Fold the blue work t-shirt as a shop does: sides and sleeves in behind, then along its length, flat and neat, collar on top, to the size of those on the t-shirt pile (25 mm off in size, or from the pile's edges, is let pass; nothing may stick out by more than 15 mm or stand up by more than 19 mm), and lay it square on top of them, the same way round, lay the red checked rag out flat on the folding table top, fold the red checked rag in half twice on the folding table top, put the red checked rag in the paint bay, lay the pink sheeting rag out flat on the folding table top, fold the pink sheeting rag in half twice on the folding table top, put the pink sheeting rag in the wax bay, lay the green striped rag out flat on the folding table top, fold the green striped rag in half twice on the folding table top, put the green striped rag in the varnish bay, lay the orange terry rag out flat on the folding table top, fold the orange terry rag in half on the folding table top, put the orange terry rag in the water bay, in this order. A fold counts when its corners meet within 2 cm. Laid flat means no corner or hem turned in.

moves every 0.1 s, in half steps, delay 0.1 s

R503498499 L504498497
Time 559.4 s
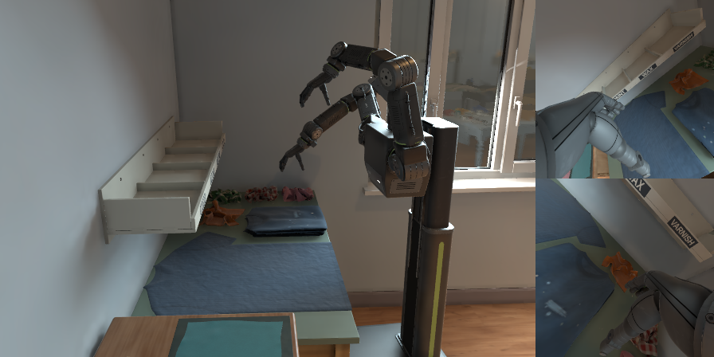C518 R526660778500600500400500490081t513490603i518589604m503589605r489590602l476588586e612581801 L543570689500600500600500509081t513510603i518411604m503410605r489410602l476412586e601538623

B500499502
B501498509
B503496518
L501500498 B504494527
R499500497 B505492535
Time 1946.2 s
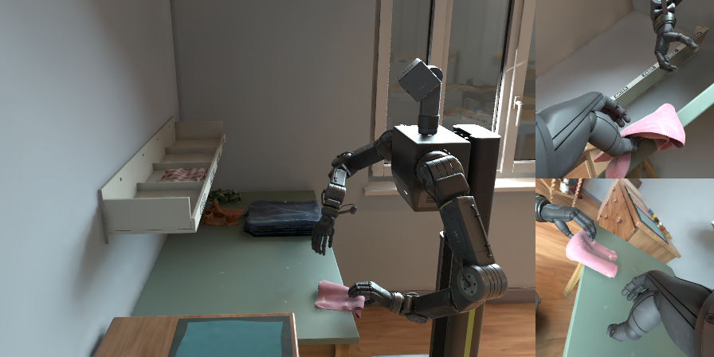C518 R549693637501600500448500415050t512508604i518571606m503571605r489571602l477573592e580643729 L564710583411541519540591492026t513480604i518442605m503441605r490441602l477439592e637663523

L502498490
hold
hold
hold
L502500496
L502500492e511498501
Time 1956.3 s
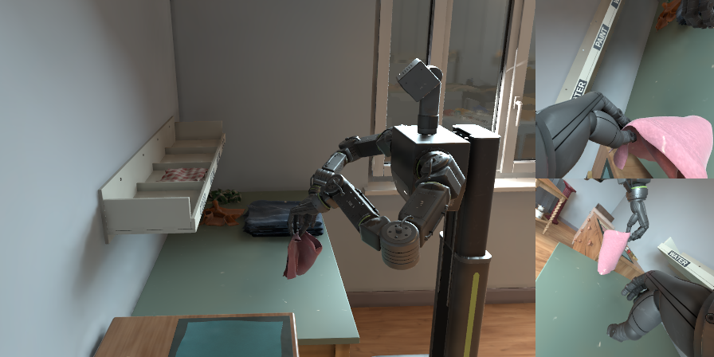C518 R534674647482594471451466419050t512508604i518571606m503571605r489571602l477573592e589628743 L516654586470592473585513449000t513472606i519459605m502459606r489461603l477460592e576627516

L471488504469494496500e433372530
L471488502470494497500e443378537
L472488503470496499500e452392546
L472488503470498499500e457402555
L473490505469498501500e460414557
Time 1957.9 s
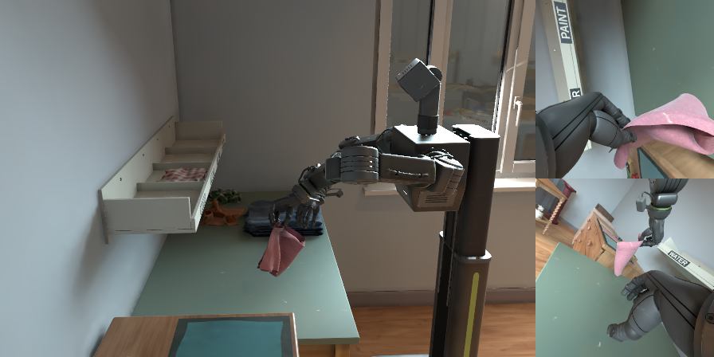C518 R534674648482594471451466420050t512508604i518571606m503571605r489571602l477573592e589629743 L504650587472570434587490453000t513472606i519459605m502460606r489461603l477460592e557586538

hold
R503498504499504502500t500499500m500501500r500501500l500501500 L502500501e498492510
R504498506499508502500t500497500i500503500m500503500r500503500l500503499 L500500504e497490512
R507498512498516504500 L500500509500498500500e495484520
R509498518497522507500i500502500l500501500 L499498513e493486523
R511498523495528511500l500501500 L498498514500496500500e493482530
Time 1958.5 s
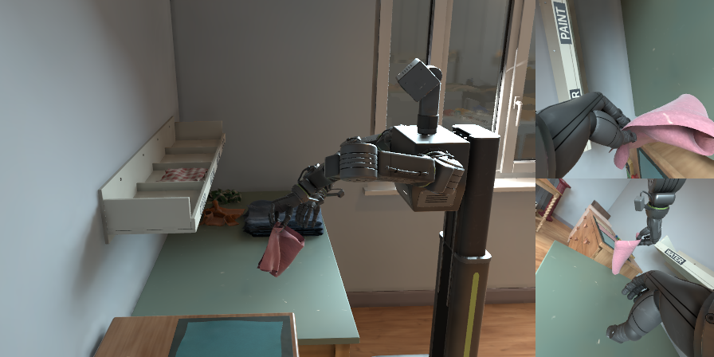C518 R535674649478593472446465424055t512506604i518573606m503573605r489573602l477575591e592630744 L504650588473570434588490453000t513472606i519459605m502460606r489461603l477460592e556584540

R512496526494534513500 L494500517500496500500e491484533
R514496526491538514500 L494500517500496500500e490484535
R513496524491538514500 L493502519500496500500e490488535
R513496524489538515500 L493502519500494500500e491486538
R510494520489538515500 L493502521e491490538
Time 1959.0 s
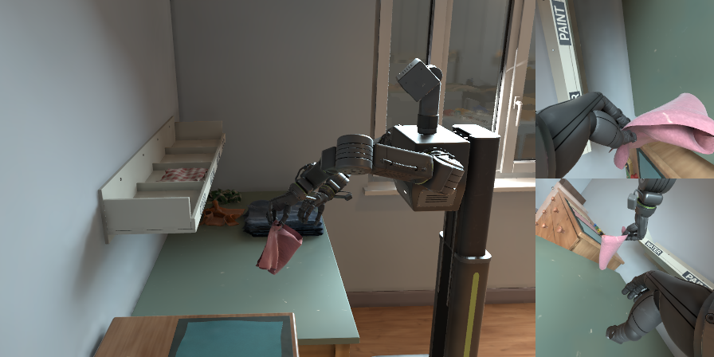C518 R537674655462589474431454444056t512505604i518573606m503573605r489574602l477574592e604636745 L502650593475570433589490456000t513472606i519459605m502460606r489461603l477460592e555581547

R509494518486536516500 L492500523500494500500e492488540
R507494512484536515500 L492502523e492488540
R507496508482534516500 L492500523500494500500e493488543
R505496503480532515500 L492500523502494501500e494490541
R505498498477530516500 L493500521501494503500e495490540
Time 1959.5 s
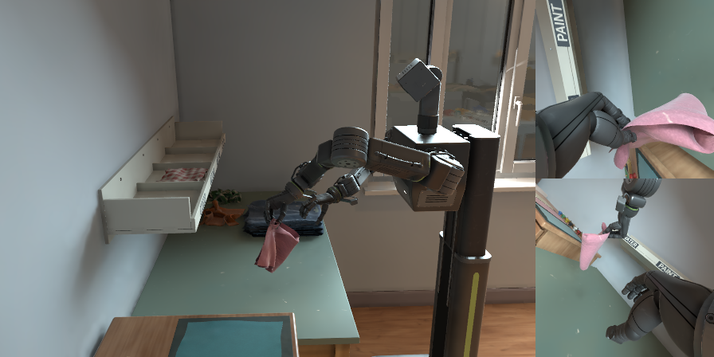C518 R537672658447581474426441468056t512505604i518573606m503573605r489574602l477574592e613644743 L500651597478570432591489460000t513472606i519459605m502460606r489461603l477460592e553578556

R504498495475528517500 L492500518e496492538
R503498495474528519500 L492500518500496500500e496496533
R503498493473526520500 L493500519500496500500
R504500491473524520500 L494500517500496500500
R505500489471522520500 L494500517500496500500
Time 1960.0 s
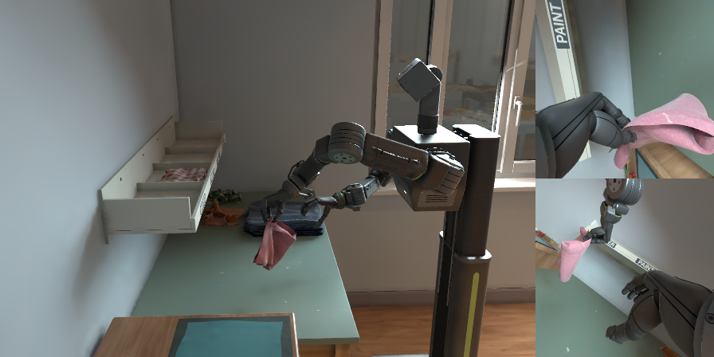C518 R537672656432568471431428495056t512505604i518573606m503573605r489574602l477574592e624657734 L498651601480570431592490463000t513472606i519459605m502460606r489461603l477460592e552577562

R503500488471522520500e551554438 L495502515500496500500
R502500486471522520500 L494502517500496500500
R502500486470522521500 L495502515502496501500
R502498486470520521500 L495500515502496501500
R500498485470520521500 L495500515499496502500
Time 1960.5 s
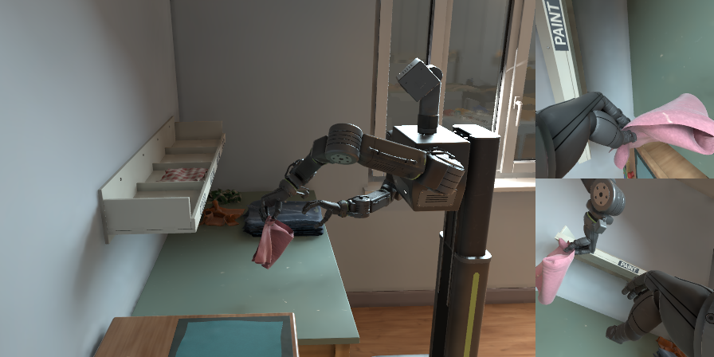C518 R537671654420552469441421518056t512505604i518573606m503573605r489574602l477574592e635667720 L496652605482570431593490466000t513472606i519459605m502460606r489461603l477460592e551579566

R501498483471520520500 L495500515499496502500
R500500482471522520500 L494502517500496500500
R500498480469522519500 L492502516500496500500
R499498478470522517500 L492502516500496500500
R498496475469522514500 L494502517500496500500
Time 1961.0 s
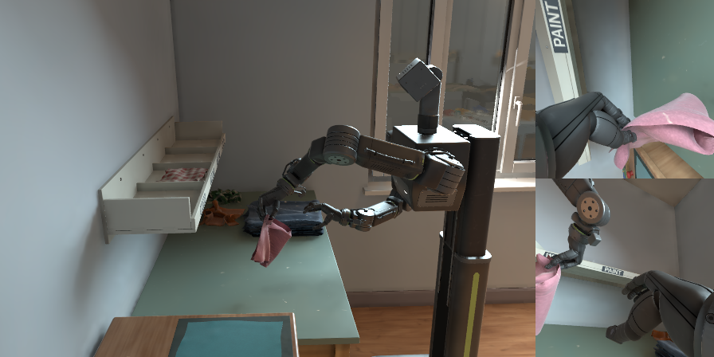C518 R536671650409533474458422546056t512505604i518573606m503573605r489574602l477574592e638674706 L494652609485570430594490469000t513472606i519459605m502460606r489461603l477460592e550581571

R497496474467522513500 L494500517502496501500
R497496474466520511500 L494500517502496501500
R495496473464518510500 L493498514
R492496474462516506500 L495500515500496500500
R489494473461512504500e474516448 L496500514e501502527
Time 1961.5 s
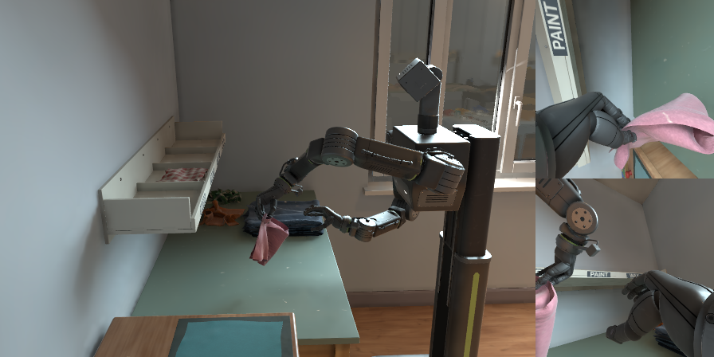C518 R534670646405522479470432567056t512505604i518573606m503573605r489574602l477574592e636679692 L493652612486570430595490471000t513472606i519459605m502460606r489461603l477460592e550583575

R489494473461510504500e464514459 L496500514499496502500e504498530
R489494473460508501500e465510462 L496498514e503498528
R489496473460506501500e475508455 L498498514500496500500
R485496471461506499500 L499498513
R485496471461504499500 L498500510500498500500e496518509
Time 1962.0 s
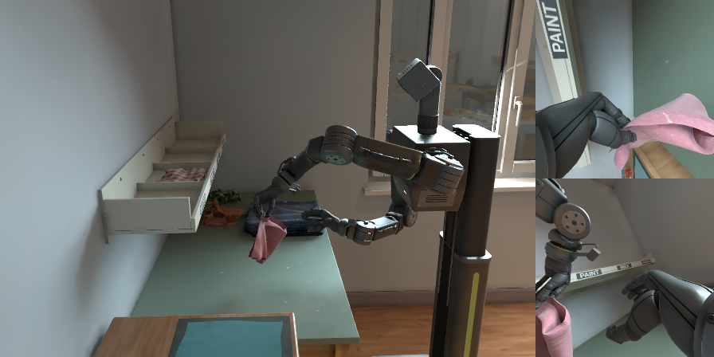C518 R531669640403515480475454585056t512505604i518573606m503573605r489574602l477574592e630681683 L492653615488570429596490474000t513472606i519459605m502460606r489461603l477460592e550583579

R483496470459504498500 L498500510500498500500e495520506
R483496470459502498500 L497500512e495522506
R483496470459502498500 L497500512500498500500
R485496471459500498500 L498502510
R486494474461500497500e477498469 L498500510499498502500
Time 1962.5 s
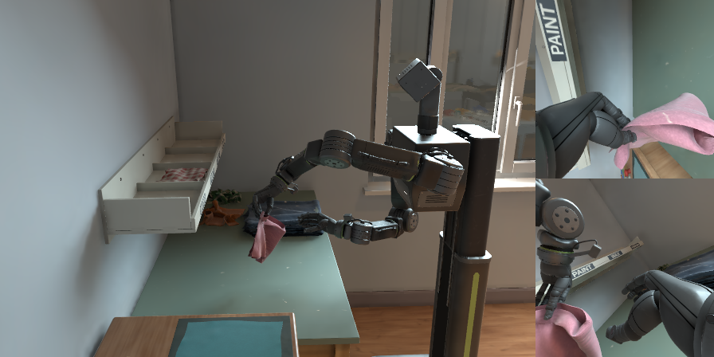C518 R528668634403510478477481596056t512505604i518573606m503573605r489574602l477574592e628682672 L491653617489570429596489475000t513472606i519459605m502460606r489461603l477460592e549586581

R487496476468500498500e467498485 L498500508
R491496482475500497500e466500497 L501500507500498500500
R493498488483500499500e471500500
Re481500502
R500498496496500500500 L502498501
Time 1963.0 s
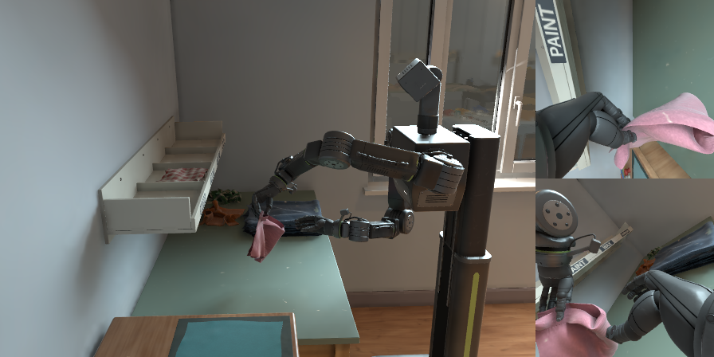C518 R525667630403507477477499597056t512505604i518573606m503573605r489574602l477574592e622682670 L490653618490570429597489476000t513472606i519459605m502460606r489461603l477460592e549587583

hold
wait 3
R498500499
R495500497
R486498496e480500500
R478498494e471500502
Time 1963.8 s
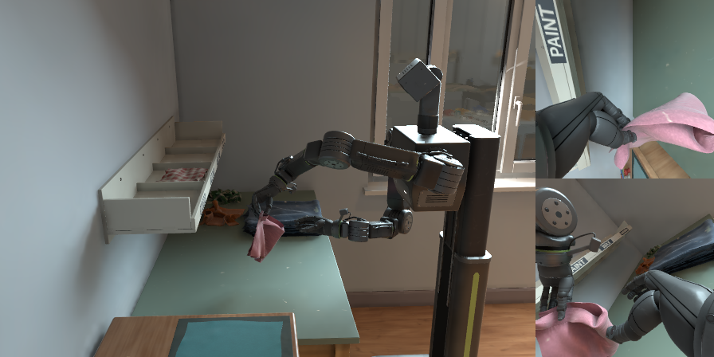C518 R525667630403507477477500597056t512505604i518573606m503573605r489574602l477574592e621681670 L490653618490570429597490476000t513472606i519459605m502460606r489461603l477460592e549587583

R472498494e463498498
R467498491e456496499
R463496489e454496499
R463496489500498500500e449494500
R463496489e452494500
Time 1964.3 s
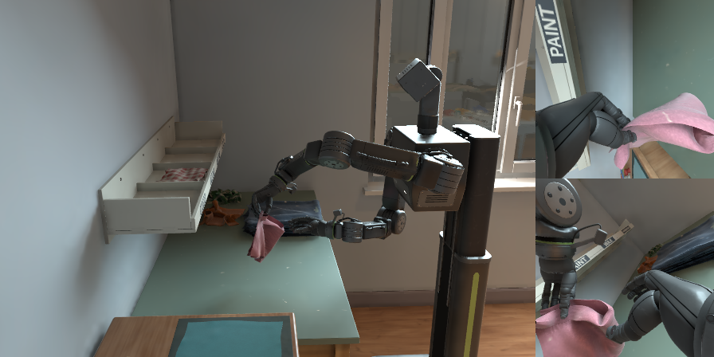C518 R518667628403507477477499597056t512505604i518573606m503573605r489574602l477574592e612681670 L490653618490570429597490476000t513472606i519459605m502460606r489461603l477460592e549587583

R465496490e451492501
R465498490e454490499
R465498490e451488501
R466500493e453488502
R470500493e456488504
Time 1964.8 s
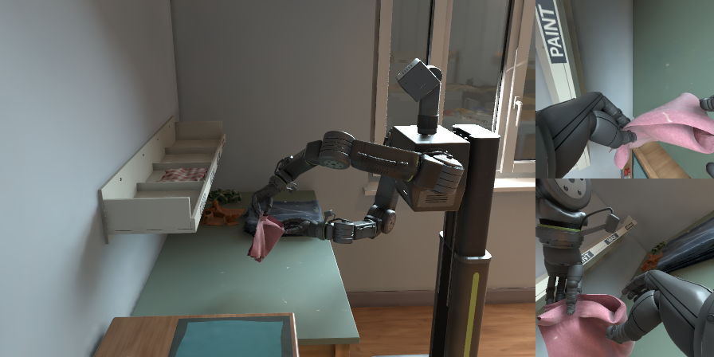C518 R510667626403507477476499597056t512505604i518573606m503573605r489574602l477574592e603679670 L490653618490570429597490476000t513472606i519459605m502460606r489461603l477460592e549587583

R478500494
R486498496
R492498498
hold
hold
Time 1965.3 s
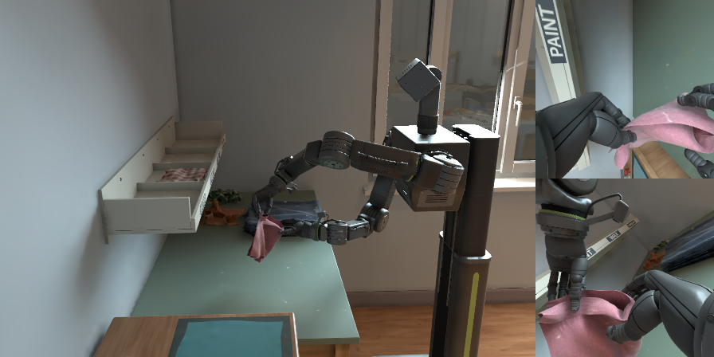C518 R506667625403507476476500597056t512505604i518573606m503573605r489574602l477574592e598678670 L490653618490570429597490476000t513472606i519459605m502460606r489461603l477460592e549587583

hold
Rt500504500i500498500m500497500r500497500l500499500
Rt500506500i500496500m500495500r500495500l500496500
Rl500497500
Rt500505500i500496500m500495500r500495500l499500499
Rt500504500i500495500m500495500r500495500l499502498
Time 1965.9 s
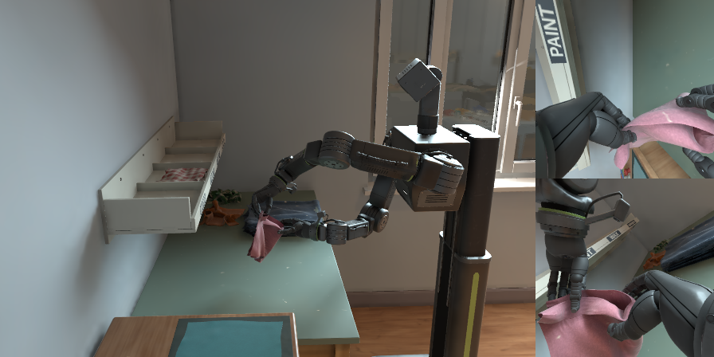C518 R505667625403507476476500597046t512511604i518569606m503568605r489568602l478568593e598678670 L490653618490570429597490476000t513472606i519459605m502460606r489461603l477460592e549587583

Rt500504500m500495500r500495500
Rt500504500i500495500m500495500r500495500l500506498
Rt500504500i500495500m500495500r500495500l500506499
Rt500504500i500494500m500495500r500494500
Rt500504500i500494500m500495500r500494500
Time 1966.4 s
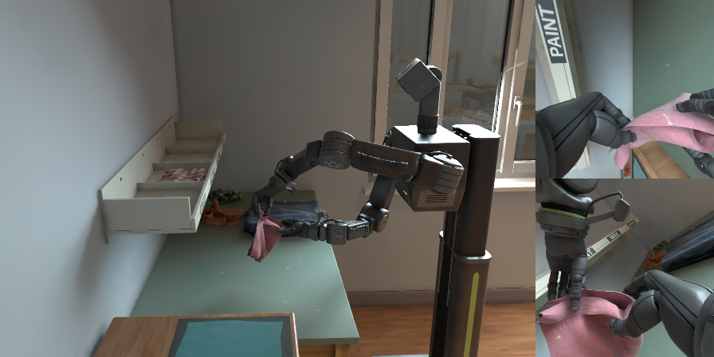C518 R506667625403507476476500597033t513516604i518563606m503561605r489561602l477575591e598678670 L490653618490570429597490476000t513472606i519459605m502460606r489461603l477460592e549587583

Ri500494500m500495500r500494500
Rt500503500i500494500m500495500r500494500
Rt500503500i500494500m500495500r500494500
Rt500503500i500494500m500495500r500494500
Rt500504500i500494500m500495500r500494500
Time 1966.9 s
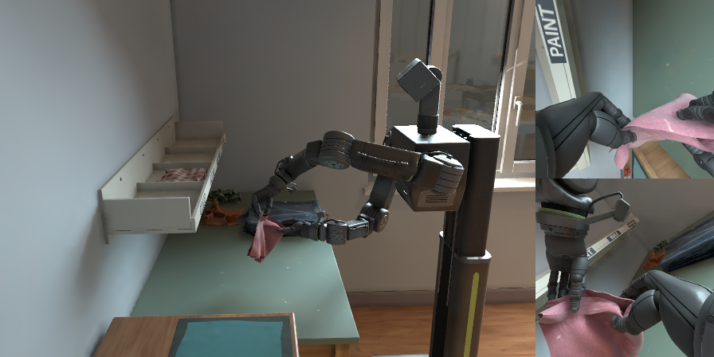C518 R506667625403507476476500597021t513521604i518554606m503554605r489552603l477575591e598678670 L490653618490570429597490476000t513472606i519459605m502460606r489461603l477460592e549587583

Rt500504500i500494500m500495500r500494500
Rt500504500i500493499m500495500r500494500
Rt500504500i500493499m500495500r500494499
Rt500504500i500494499m500495500r500494499
Rt500504500i500495500m500495500r500494500
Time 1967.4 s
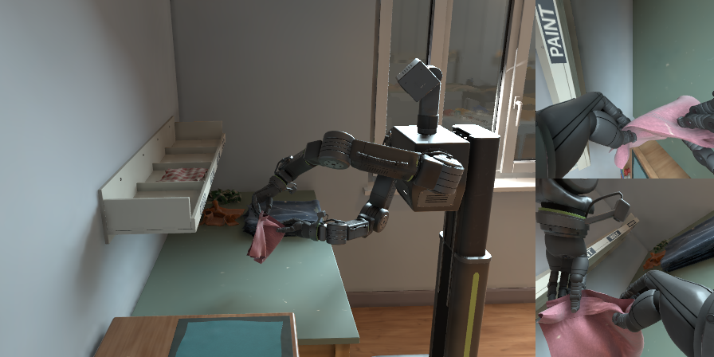C518 R506667625403507476476500597007t513525605i518544605m503546605r489543602l477575591e598678670 L490653618490570429597490476000t513472606i519459605m502459606r489461603l477460592e549587583

Rt500505500i500495499m500495500
Rt500506500i500494499m500495500
Rt500507499m500495499
Rt500509498i499495498m500498499l500499500
Rt501518495i498491497m501496498
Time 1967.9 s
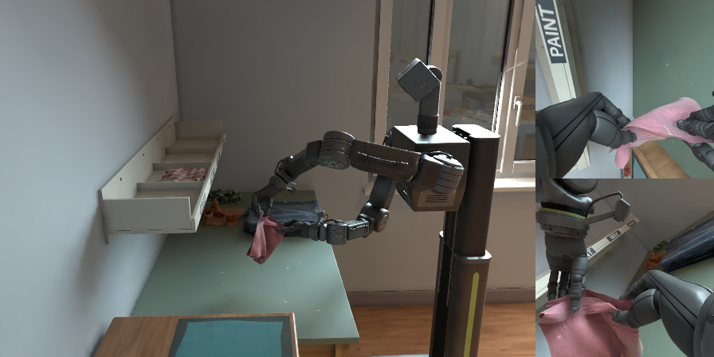C518 R505667625403507476476500597002t513527606i518541605m503540605r489539603l477575591e598678670 L490653618490570429597490476000t513472606i519459605m502459606r489461603l477460592e549587583

Rt502525490i498488495m501494497l500498501
Rt502526490m501493497
Ri499487494
Rl500501500
hold
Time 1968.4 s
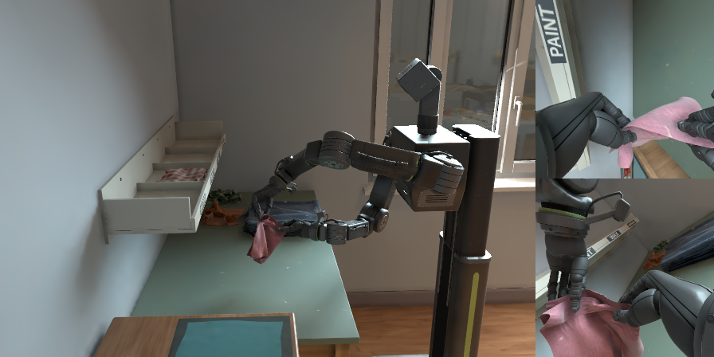C518 R505667625403507476476500597000t513528606i517541605m505540606r489539603l477574592e598678670 L490653618490570429597489476000t513472606i519459605m502459606r489461603l477460592e549587583

hold
hold
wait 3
R504500502503498499500 L503498499504500502500
R503498504504496500500e509504504 L504498497507500503500
R503498508509492500500e515506509 L502496496511500505500e496504476
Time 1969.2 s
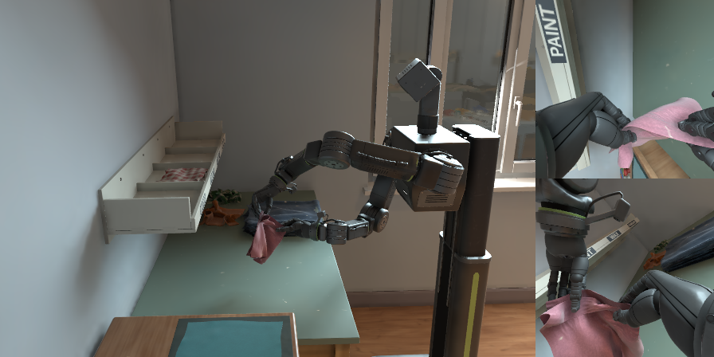C518 R505667625403508475475498597000t513528606i517541605m505540606r489539603l477575592e599678670 L490653618489571431597491476000t513472606i519459605m502459606r489461603l477460592e549587582

R502498510515488500500 L503496495514502507500
R502496514520484500500 L503496493519502511500
R501494516522482499500 L503494493525502514500
R501492516524480500500 L504494491526502514500
R501492516524478500500 L504494491527502513500
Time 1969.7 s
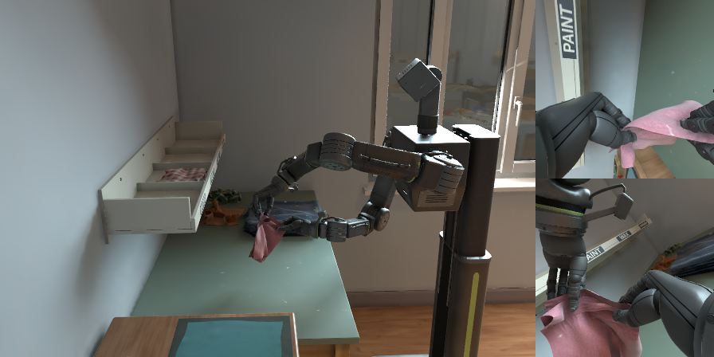C518 R505666628407512465464485592000t513528606i517541605m505540606r489539603l477575592e601679677 L490653617482580442597503474000t513472606i519459605m502459606r489461603l477460592e549586574

R501490516526478501500 L504494491527502513500
R500490518526478501500 L504492491527502513500
R499490517526480501500 L504492491529502514500
R500490515524478500500 L504492491529502514500
R498488514524478500500 L505494489529502514500
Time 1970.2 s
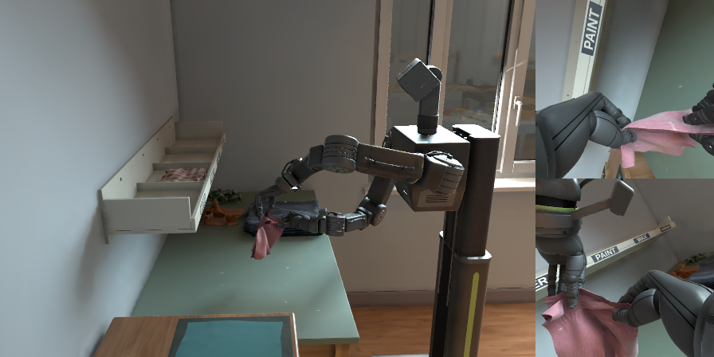C518 R505665631413519454450469581000t514528606i517541605m505540606r489539603l477575592e600678689 L491652616474588459595517475000t513472606i519459605m502459606r489460603l477460592e549586564

R499486513526478501500 L505494489527504513500
R499486513526480501500 L503494488527504513500
R499486513527480499500 L503492488527506513500
R497486512525480498500 L506492487528506515500
R497484512525478498500 L506492487528506515500
